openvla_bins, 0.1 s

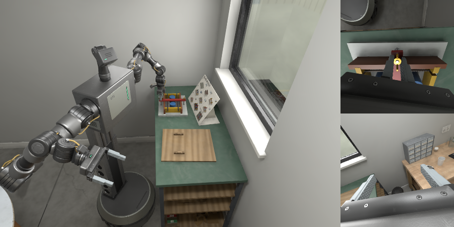R -206 216 808, 93 37 4, -21 62 -76, 110. L -88 -143 2002, 0 78 62, 21 -61 77, 17. Base. Camera 1229, 0 -78 -62

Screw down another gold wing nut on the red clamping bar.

128 128 128 128 128 128 255 128 128 128 128 136 135 0 128 128 128
